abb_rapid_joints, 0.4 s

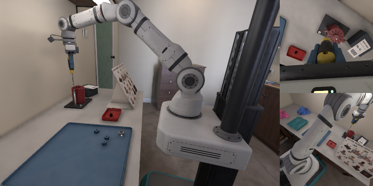R joints 6 44 59 -1 77 -50, 730 -76 1049, 0 -1 -100, 70 -72 1, 31. Torso joints 484. Base. Camera 156 613 1164, 19 -93 -31, -97 -22 6
MoveAbsJ [6.2,44.0,58.7,-0.7,77.0,-50.2], vmax, fine, tool0;
g_MoveTo 31.5;
Set_torso [484.3];
Set_base [0.0,0.0,0.0];

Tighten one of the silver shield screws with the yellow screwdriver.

MoveAbsJ [6.2,44.9,57.7,-0.7,77.8,-32.6], vmax, fine, tool0;
g_MoveTo 21.8;
Set_base [0.0,0.1,0.0];
